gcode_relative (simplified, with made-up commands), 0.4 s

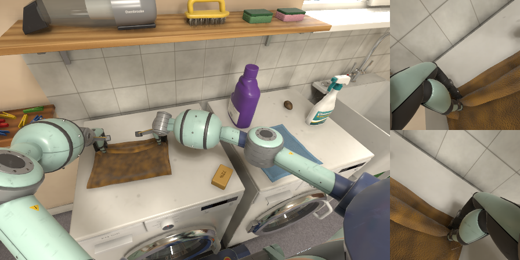R 670 169 27, -1 0 -100, 100 -7 -1, 0, tips 16 39 125, 22 53 126, 2 49 125, -12 47 122. L 686 395 29, 0 -1 -100, -100 6 0, 0, tips 16 -39 125, 22 -54 127, 1 -50 125, -12 -47 122. Camera 105 215 652, 66 -24 -71, -30 -95 4

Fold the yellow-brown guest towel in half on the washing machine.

T2 G91 G1 X0.4 Y0.8 Z-0.6
